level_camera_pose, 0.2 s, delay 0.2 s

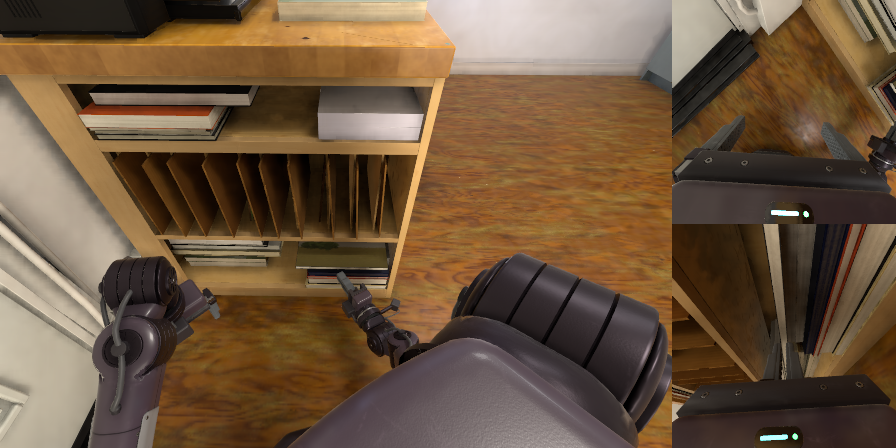R 17 748 499, -49 1 87, 1 100 0, 6. L -278 545 243, -13 98 12, 72 1 70, 110. Head -44 46. Camera 936, 0 72 69, 100 0 0
R504687375451501587501600500006 L430636311487598512572501570110 E500500

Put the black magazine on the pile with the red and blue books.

R504687375451501587501600500000
